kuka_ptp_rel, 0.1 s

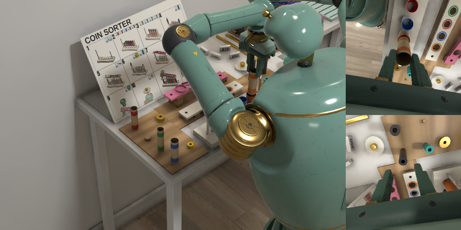R joints 120 48 -93 110 -116 116 113, 498 -215 140, 0 0 -100, -100 0 0, 40. L joints 130 0 -89 101 147 -105 45, 371 -77 175, 0 0 -100, 100 1 0, 26. Torso joints 191. Base. Camera -605 1068 1241, 59 -49 -64, -64 -77 0

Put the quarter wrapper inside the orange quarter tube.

L: PTP_REL {A1 -0.27, A2 -0.11, A3 -0.16, A4 0.11, A5 -0.42, A6 0.23, A7 0.04}
L: GRIP(25.2)
